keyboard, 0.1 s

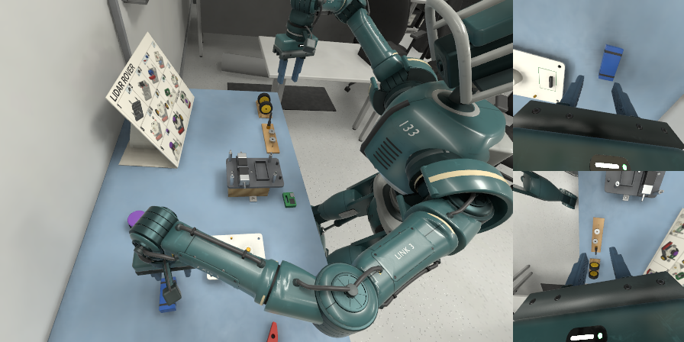R 141 380 707, 0 100 0, -90 0 -43, 40. L -117 598 194, 1 100 0, -99 1 -16, 52. Base. Camera 675, 9 75 65, 99 -12 0

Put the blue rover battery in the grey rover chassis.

L> a3 f7 s8
